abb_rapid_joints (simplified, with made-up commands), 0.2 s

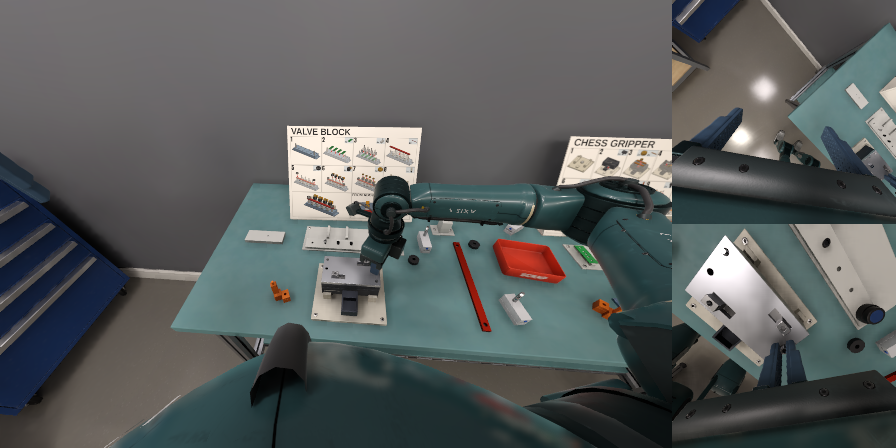R joints 75 46 -89 115 -104 86 -158, 394 -164 942, -1 0 -100, 74 -67 0, 8. L joints -2 119 17 111 -69 81 -134, 403 400 1209, 24 8 -97, 34 -94 0, 110. Torso joints 464. Base. Head -10 45. Camera 109 -14 1395, 70 -12 -71, -17 -98 0
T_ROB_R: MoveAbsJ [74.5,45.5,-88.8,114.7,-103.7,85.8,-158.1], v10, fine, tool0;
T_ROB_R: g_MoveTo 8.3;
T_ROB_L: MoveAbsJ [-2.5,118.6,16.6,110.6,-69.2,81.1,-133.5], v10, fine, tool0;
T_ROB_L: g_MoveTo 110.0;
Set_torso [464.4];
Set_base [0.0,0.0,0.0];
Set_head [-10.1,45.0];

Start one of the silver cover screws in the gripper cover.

T_ROB_R: MoveAbsJ [74.2,45.5,-89.1,114.7,-104.6,85.4,-157.9], v20, fine, tool0;
T_ROB_R: g_MoveTo 0.1;
T_ROB_L: MoveAbsJ [-2.6,118.6,16.7,110.6,-69.2,81.1,-133.5], v10, fine, tool0;
